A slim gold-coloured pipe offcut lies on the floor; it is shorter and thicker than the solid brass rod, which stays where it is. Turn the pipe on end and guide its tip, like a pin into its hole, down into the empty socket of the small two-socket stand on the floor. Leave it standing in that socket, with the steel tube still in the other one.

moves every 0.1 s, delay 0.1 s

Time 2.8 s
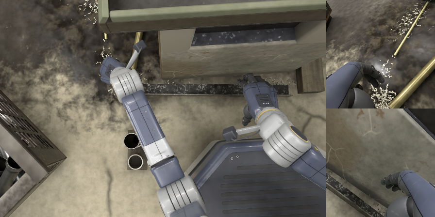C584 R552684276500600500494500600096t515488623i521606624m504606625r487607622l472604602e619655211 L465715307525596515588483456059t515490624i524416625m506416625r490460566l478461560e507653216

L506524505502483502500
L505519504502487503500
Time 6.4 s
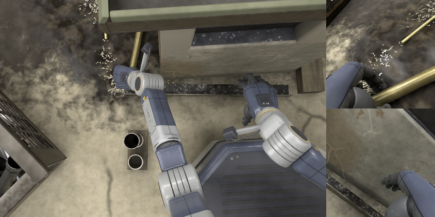C584 R552684276500600500494500600096t515488623i521606624m504606625r487607622l472604602e619655211 L467736309516595525598488483025t515473624i523433626m506432626r490460566l479461560e506652223

Lt500496500i500501500m500506500
Lt500493498i500505498m500503498
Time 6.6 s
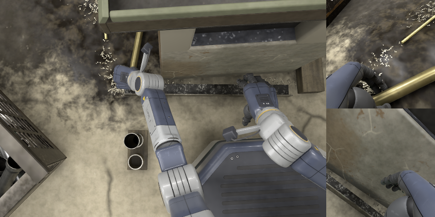C584 R552684276500600500494500600096t515488623i521606624m504606625r487607622l472604602e619655211 L467736309516595525598488483022t515472625i524436626m506435626r490460566l479461560e506652223

Lt502477492i498512496m499510495r500500498l500500498
Lt504463483i497520492m499517491r500500497
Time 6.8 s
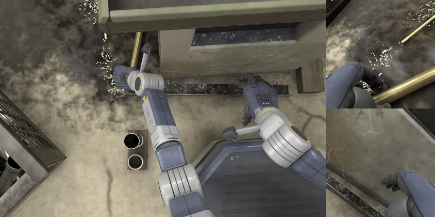C584 R552684276500600500494500600096t515488623i521606624m504606625r487607622l472604602e619655211 L467736309516595525598488483021t515472625i524436625m506435625r490460566l479461560e506652223

Lt505459480i497522492m499519491l501500497
Li497523491m499520491r500500497
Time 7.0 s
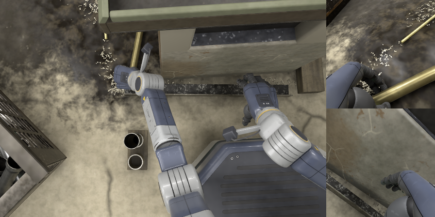C584 R552684276500600500494500600096t515488623i521606624m504606625r487607622l472604602e619655211 L467736309516595525598488482018t515470624i523436625m506436625r490460564l478461558e506652223

Lr500500497l501499497
L500499500i495522491
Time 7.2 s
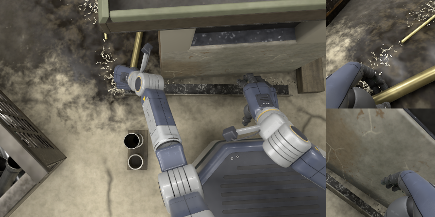C584 R552684276500600500494500600096t515488623i521606624m504606625r487607622l472604602e619655211 L467736309516595525598488483018t515470624i525437625m506437625r490460563l479461557e507652223

L498496499498502501500t505460479r500500497l500500498
L495492497497504501500l500500498
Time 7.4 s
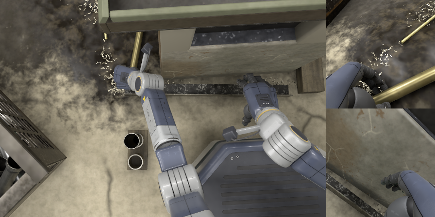C584 R552684276500600500494500600096t515488623i521606624m504606625r487607622l472604602e619655211 L467736309516596525598488482018t515470624i524437625m505437625r490460561l479460555e507652223

L490487497495506502500r500499497l500500498
L485483495492507504500
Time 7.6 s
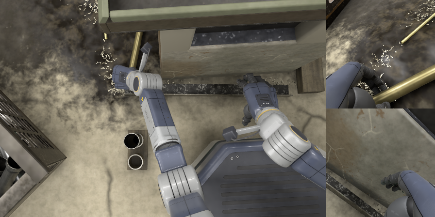C584 R552684276500600500494500600096t515488623i521606624m504606625r487607622l472604602e619655211 L466734308516596521597488479018t515469624i523437625m505437625r490460559l479460554e506652222

L481477493490509506500t505461480r500499498l500499498
L479474491488511508500
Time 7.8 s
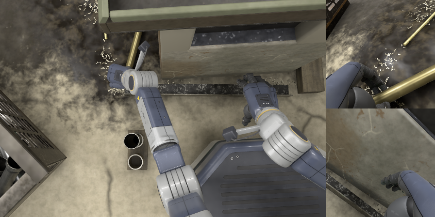C584 R552684276500600500494500600096t515488623i521606624m504606625r487607622l472604602e619655211 L462730306514598514596490474018t515469624i523437625m505436625r490459558l479460553e506652222

L479474489487511509500
L479474488487511510500r499499499l500499499
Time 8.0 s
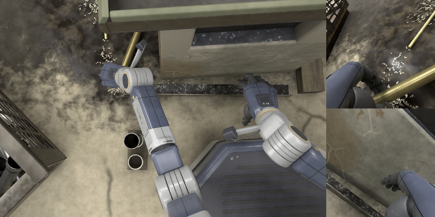C584 R552684276500600500494500600096t515488623i521606624m504606625r487607622l472604602e619655211 L457725304508600503594493467018t515469624i523437625m505437625r490459557l478459552e505652221

L481474486488510511500
L482475484488509512500
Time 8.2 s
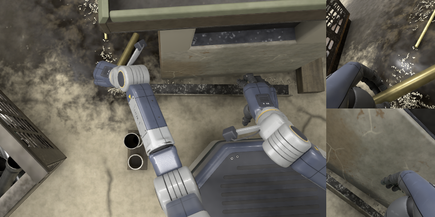C584 R552684276500600500494500600096t515488623i521606624m504606625r487607622l472604602e619655211 L453719301501600494591497459018t515469624i523437625m505437625r490458557l478458551e505652221

L484476483488509513500r500499499
L486477482488508514500
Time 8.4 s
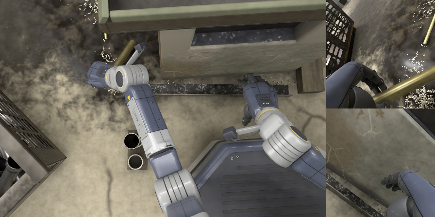C584 R552684276500600500494500600096t515488623i521606624m504606625r487607622l472604602e619655211 L448714297491598485588501453018t515469624i523437625m505437625r490458556l478458551e505652219

L487477481489507514500
L489479481489507514500
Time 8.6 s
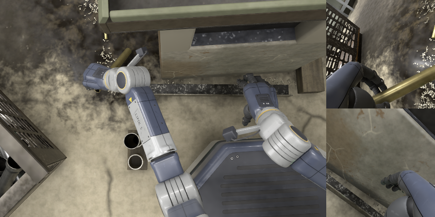C584 R552684276500600500494500600096t515488623i521606624m504606625r487607622l472604602e619655211 L445709292479595477585506448018t515469624i523437625m505437625r490458556l478458551e506653217

L490480482489507514500
L492481482488506514500
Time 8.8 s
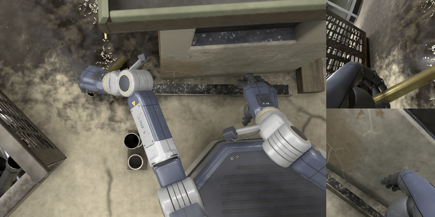C584 R552684276500600500494500600096t515488623i521606624m504606625r487607622l472604602e619655211 L442705288468590471581510443018t515469624i523437625m505437625r490457556l478458551e507653214

L495482483488506514500
L496484485489507514500
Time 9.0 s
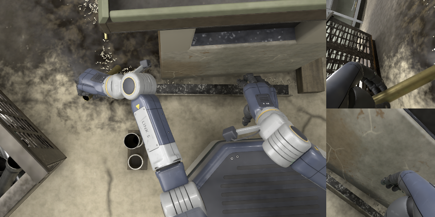C584 R552684276500600500494500600096t515488623i521606624m504606625r487607622l472604602e619655211 L440700284458584465577513438018t515469624i523437625m505437625r490457556l478458551e508654212

L498487487488507514500
L501488490487506514500
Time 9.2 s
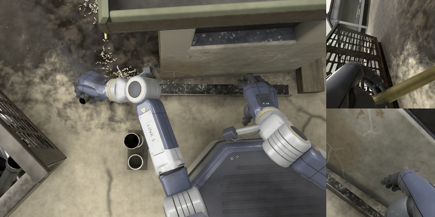C584 R552684276500600500494500600096t515488623i521606624m504606625r487607622l472604602e619655211 L439697280447575461572515433018t515469624i523437625m505437625r490457556l478458551e510654209

L503489494487507513500
L505490498487508512500t504461480m500519490r500499500
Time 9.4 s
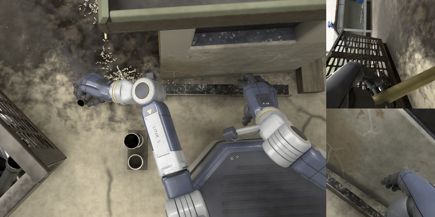C584 R552684276500600500494500600096t515488623i521606624m504606625r487607622l472604602e619655211 L439694278438565456567516428018t515469624i523437625m505437625r490457556l478458551e511654207

L507488503487508511500
L509485507487508511500
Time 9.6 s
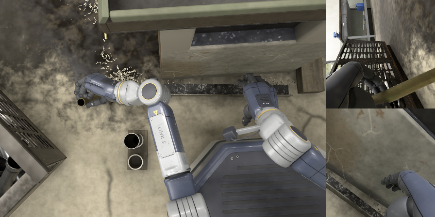C584 R552684276500600500494500600096t515488623i521606624m504606625r487607622l472604602e619655211 L440692278430555455561513422018t515469624i523437625m505437625r490457556l478458551e511654206

L510483511487510510500
L511482514488512508500
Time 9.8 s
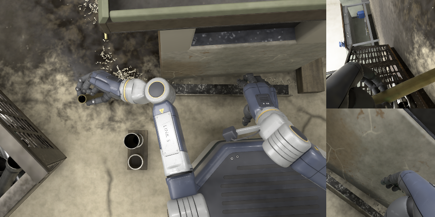C584 R552684276500600500494500600096t515488623i521606624m504606625r487607622l472604602e619655211 L441688280423544454555510417018t515469624i523437625m505437625r490457556l478458551e511654206

L511482513490513507500
L510483511491515506500
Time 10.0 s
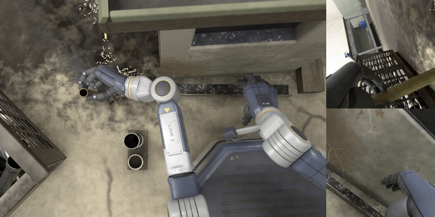C584 R552684276500600500494500600096t515488623i521606624m504606625r487607622l472604602e619655211 L443684283416536458546505411018t515469624i523437625m505437625r490457556l478458551e511654206

L509486506494517504500
L507489501497519503500
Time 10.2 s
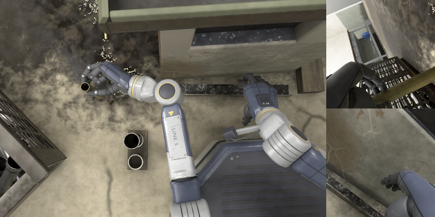C584 R552684276500600500494500600096t515488623i521606624m504606625r487607622l472604602e619655211 L445681286411530467535501406018t515469624i523437625m505437625r490457556l478458551e512655203

L505493495498519501500
L504495492499519500500
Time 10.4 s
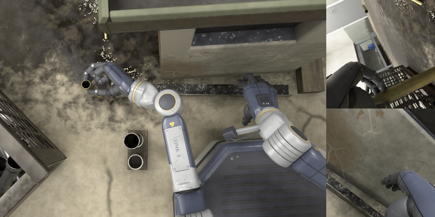C584 R552684276500600500494500600096t515488623i521606624m504606625r487607622l472604602e619655211 L447679286406528480521499402018t515469624i522437625m505437625r490457556l478458551e516654197

L503496490500516500500
L503497490500512500500
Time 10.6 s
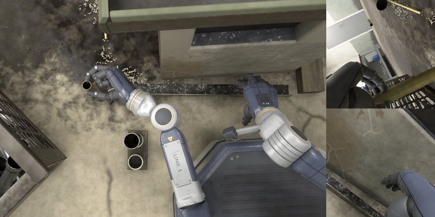C584 R552684276500600500494500600096t515488623i521606624m504606625r487607622l472604602e619655211 L447678285405529492508499400018t515469624i522437625m505437625r490457556l478458551e520653191

L502498492500509500500e515495487
L502498494500507500500
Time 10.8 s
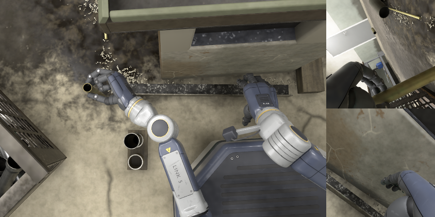C584 R552684276500600500494500600096t515488623i521606624m504606625r487607622l472604602e619655211 L448678283404529500499499400018t515469624i522437625m505437625r490457556l478458551e523652186

L501498496t503461480
hold
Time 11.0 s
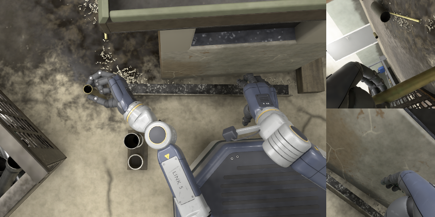C584 R552684276500600500494500600096t515488623i521606624m504606625r487607622l472604602e619655211 L448678282404529505495498400018t515469624i522437625m505437625r490457556l478458551e526651184

hold
L501499496500503501500
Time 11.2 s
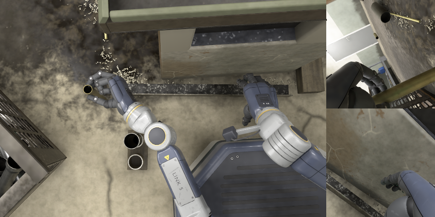C584 R552684276500600500494500600096t515488623i521606624m504606625r487607622l472604602e619655211 L448678282404529505495498400018t514469624i522437625m505436625r490457556l478458551e527651184

L502498492500507500500
L504498485500511499500
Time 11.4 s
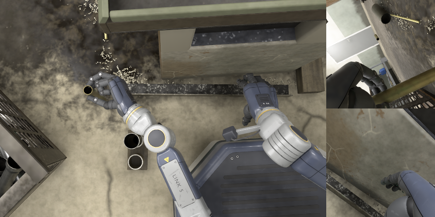C584 R552684276500600500494500600096t515488623i521606624m504606625r487607622l472604602e619655211 L448678281404529508491498400018t514469624i522437625m505436625r490457556l478458551e527650183

L505497478500514500500
L505496474500516500500
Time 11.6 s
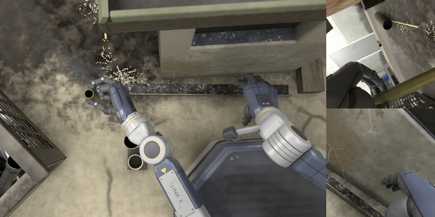C584 R552684276500600500494500600096t515488623i521606624m504606625r487607622l472604602e619655211 L449678278406530516482498402018t514469624i522437625m505436625r490457556l478458551e530649179

L503494473500516500500
L503492470500516500500
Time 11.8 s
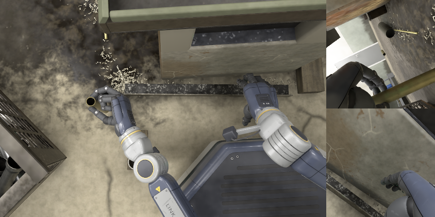C584 R552684276500600500494500600096t515488623i521606624m504606625r487607622l472604602e619655211 L451677272409530528470498405018t514469624i522437625m505436625r490457556l478458551e530645171

L503492465500516500500e490475461
L504491462500517500500
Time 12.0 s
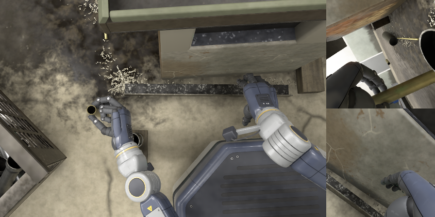C584 R552684276500600500494500600096t515488623i521606624m504606625r487607622l472604602e619655211 L452675266413530539458498409018t514469624i522437625m505436625r490457556l478458551e525641162

L504490461500517500500
L505490461500517500500
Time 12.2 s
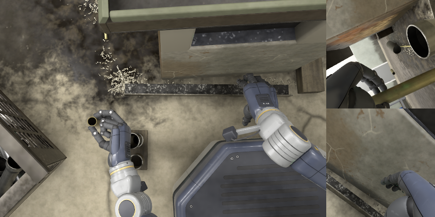C584 R552684276500600500494500600096t515488623i521606624m504606625r487607622l472604602e619655211 L453673258419530550447499415018t514469624i522437625m505436625r490457556l478458551e524635154

L507490463499517500500
L508491465499517499500
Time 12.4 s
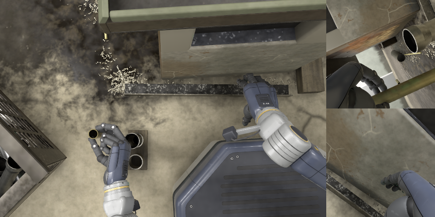C584 R552684276500600500494500600096t515488623i521606624m504606625r487607622l472604602e619655211 L454671250426530561436498423018t514469624i522437625m505436625r490457556l478458551e524629148

L509491467500517499500
L510491470500517500500
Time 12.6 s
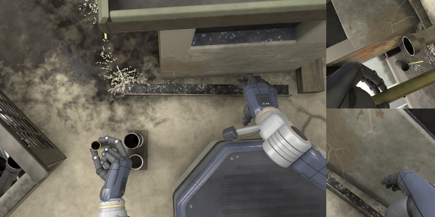C584 R552684276500600500494500600096t515488623i521606624m504606625r487607622l472604602e619655211 L456669243435531570426498432018t514469624i522437625m505436625r490457556l478458551e523624144

L512492473500517500500e494489492
L515495478500517499500e498496498
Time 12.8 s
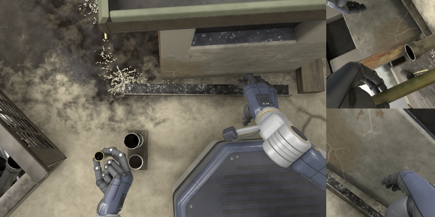C584 R552684276500600500494500600096t515488623i521606624m504606625r487607622l472604602e619655211 L459667237445531578418498443018t514469624i522437625m505436625r490457556l478458551e521620141

L518498482499517499500e499501501
L518499486499515499500e500504503
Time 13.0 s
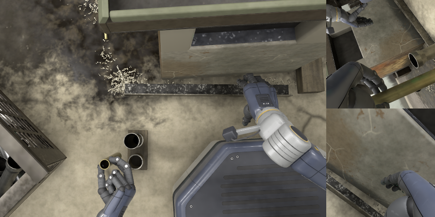C584 R552684276500600500494500600096t515488623i521606624m504606625r487607622l472604602e619654211 L463666232456532584411499454018t513469624i522437625m505436625r490457556l478458551e520619140

L516501490500512499500e501507504
L514502494500510500500e501507504
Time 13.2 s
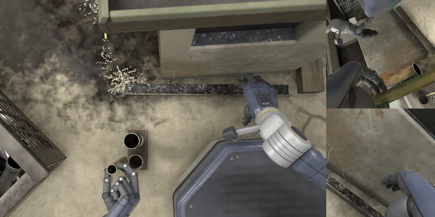C584 R552684276500600500494500600096t515488623i521606624m504606625r487607622l472604602e619654211 L467665230465532588407499464018t513469624i522437625m505436625r490457556l478458551e520619140

L512503496500508500500e500505503
L509502498500506500500e499502502
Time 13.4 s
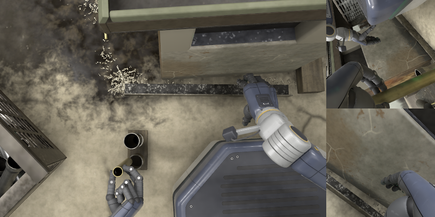C584 R552684276500600500494500600096t515488623i521606624m504606625r487607622l472604602e619655211 L470666229472532590404499471018t513469624i522437625m505436625r490457556l478458551e520621141

L507501499500504500500
L504500499
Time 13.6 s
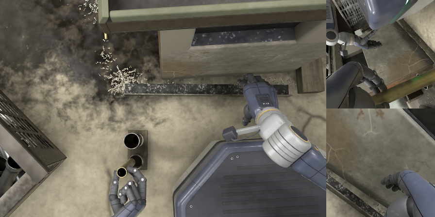C584 R552684276500600500494500600096t515488623i521606624m504606625r487607622l472604602e619654211 L472666228475532591403499474018t513469624i522437625m505436625r490457556l478458551e520621142

L502500499499501499500
hold
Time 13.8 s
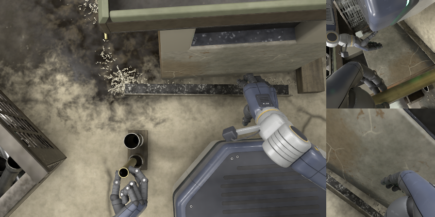C584 R552684276500600500494500600096t515488623i521606624m504606625r487607622l472604602e619654211 L473667228476532592403499475018t513469624i522437625m505436625r490457556l478458551e520621141

L501500500
hold
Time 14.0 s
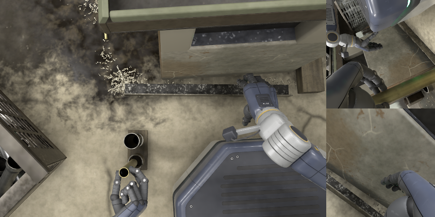C584 R552684276500600500494500600096t515488623i521606624m504606625r487607622l472604602e619654211 L473667228477533592403500476018t513469624i522437625m505436625r490457556l478458551e519621141

hold
L501502499
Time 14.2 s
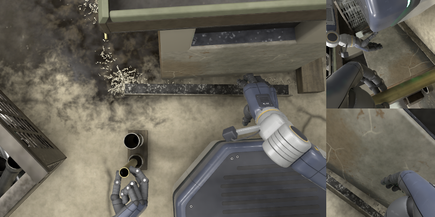C584 R552684276500600500494500600096t515488623i521606624m504606625r487607622l472604602e619654211 L473667228477533592403500476018t513469624i522437625m505436625r490457556l478458551e519621141

L502505499
L502508499
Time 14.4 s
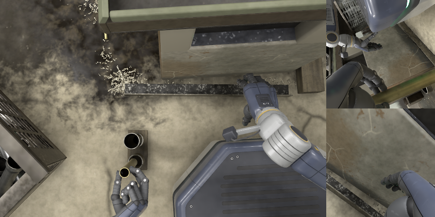C584 R552684276500600500494500600096t515488623i521606624m504606625r487607622l472604602e619654211 L473668228477533591403500476018t513469624i522437625m505436625r490457556l478458551e520621141

L502511499
L501513499
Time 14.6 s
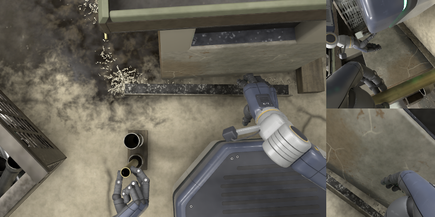C584 R552684276500600500494500600096t515488623i521606624m504606625r487607622l472604602e619654211 L474670228477533592403500476018t513469624i522437625m505436625r490457556l478458551e520621142

L500515500
L500517501
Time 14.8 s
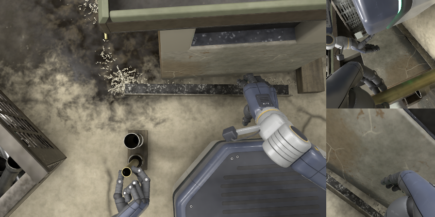C584 R552684276500600500494500600096t515488623i521606624m504606625r487607622l472604602e619654211 L474673228477533592403500476018t513469624i522437625m505436625r490457556l478458551e519622142

L500518501
L500519501
